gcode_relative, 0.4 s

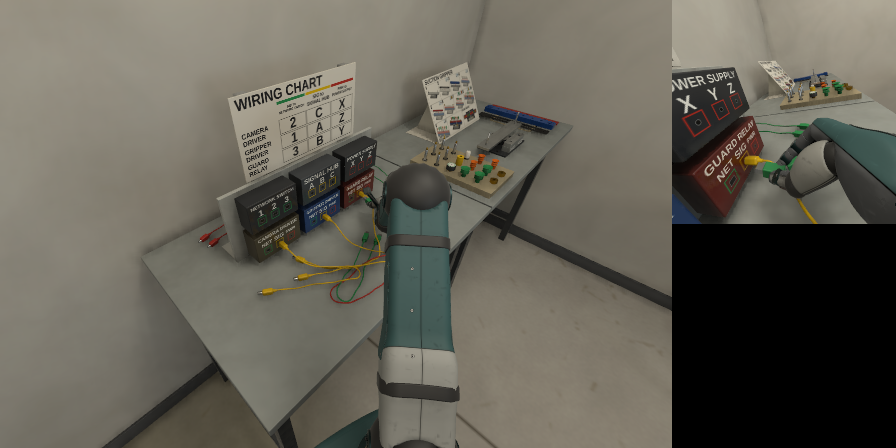R 691 -373 69, 81 13 -58, 16 -99 1, 0, tips 16 37 124, 16 55 125, 7 45 63. Base. Head -29 41. Camera 14 133 708, 66 -36 -66, -48 -88 0

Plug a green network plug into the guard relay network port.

G91 G1 X32.3 Y12.1 Z-14.1 A-1.8 B3.5 C4.1 S0.0
